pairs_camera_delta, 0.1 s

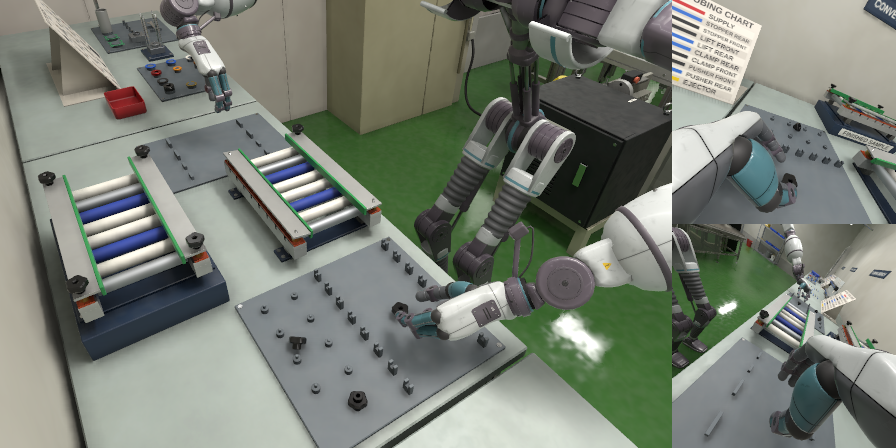R -332 -345 1307, 0 75 66, 53 56 -64, 52, tips 21 22 153, 34 94 155, 9 94 154. L 142 150 850, -57 8 82, 68 -52 52, 23, tips 22 -28 153, 22 -88 155, 9 -54 93. Base. Camera 723, 0 -76 -66

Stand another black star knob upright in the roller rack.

R: position x=+0 y=+0 z=+0 thumb thumb_x=+0 thumb_y=+0 thumb_z=+0 index index_x=+0 index_y=-1 index_z=+0 middle middle_x=+0 middle_y=-1 middle_z=+0 | L: position x=+0 y=-10 z=-10 rotation rx=+0.0 ry=+0.1 rz=+0.0 grip=+1 thumb thumb_x=+0 thumb_y=+0 thumb_z=+0 index index_x=+0 index_y=+0 index_z=+0 middle middle_x=+0 middle_y=+0 middle_z=+0 | base forward=+0 left=+0 turn_left=+0.0
